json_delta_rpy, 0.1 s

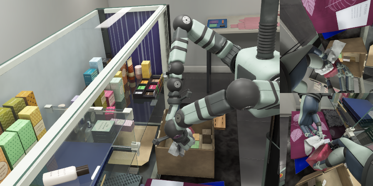R 410 -19 353, -43 32 -84, 89 32 -33, 68, tips 15 0 106, 16 82 106, 2 79 105, -11 78 102. L 438 38 349, -6 -91 -41, 56 -37 74, 0, tips 10 -37 104, 18 -41 105, 3 -42 107, -10 -38 102. Base. Camera 702 966 1093, -11 -88 -46, -98 19 -11

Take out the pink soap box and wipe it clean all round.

{"right": {"position": {"x": -5.8, "y": 4.2, "z": 2.8}, "rotation": {"roll": -0.6, "pitch": -5.2, "yaw": 7.5}, "grip": 0.66, "thumb": {"thumb_x": -1.3, "thumb_y": -0.3, "thumb_z": -0.9}, "index": {"index_x": 1.0, "index_y": 0.7, "index_z": 0.0}, "ring": {"ring_x": -1.4, "ring_y": 0.5, "ring_z": -0.2}}, "left": {"position": {"x": -8.7, "y": 9.0, "z": -3.3}, "rotation": {"roll": -4.1, "pitch": -0.1, "yaw": -2.0}}}
